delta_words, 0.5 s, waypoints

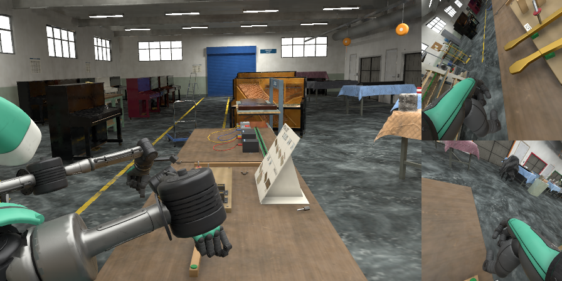R -3 450 873, 15 98 14, 75 -3 -66, 15, tips 17 26 106, 17 69 108, 6 43 74, -10 40 66, -22 39 60. L -272 450 1339, -17 98 -6, 32 0 -95, 16, tips 17 -25 106, 17 -68 107, 6 -44 74, -10 -40 66, -22 -39 60. Base. Camera 1376, 0 18 98, 100 2 0

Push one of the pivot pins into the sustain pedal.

R right 1 away 1 tipaway 0 open 1t500500500i500500500m500500500r500499499l500499499 L right 1 down 1 away 1 ccw 1 open 1t500500501i500500500m500500500r500500500l500500500 B499439545
